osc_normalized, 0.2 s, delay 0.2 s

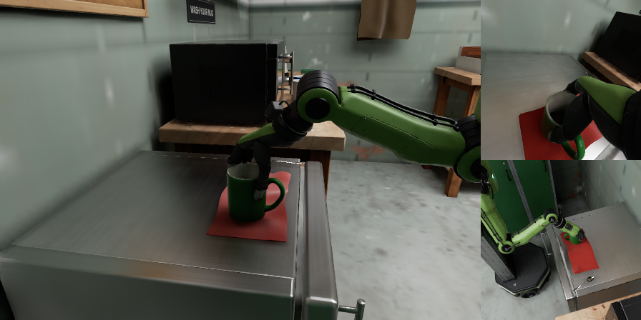R 490 -275 73, 21 20 -96, 70 -71 0, 70, tips 14 5 124, 21 90 125, 4 91 125, -13 86 122. Camera 389 282 354, 18 -91 -37, -98 -19 -2

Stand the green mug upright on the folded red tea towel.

[0.003, 0.000, -0.012, 0.000, 0.000, 0.000, -0.16, 0.007, 0.000, -0.001, 0.000, 0.000, 0.000, 0.000, 0.000, 0.000, -0.001, 0.003, -0.006]
